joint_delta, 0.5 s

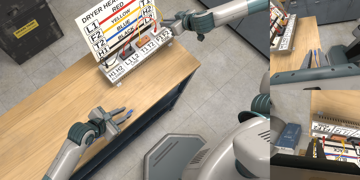R joints 113 63 -117 129 -131 63 -101, 642 -324 110, 71 0 -71, 0 100 0, 11. L joints 77 60 -80 132 -77 52 -26, 448 102 74, -2 -71 -70, -100 3 0, 27. Torso joints 630. Base. Camera 248 229 1008, 25 -23 -94, -68 -73 0

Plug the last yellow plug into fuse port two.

R503498481502485492513489 L502500501500502501501500 T498 B500500500
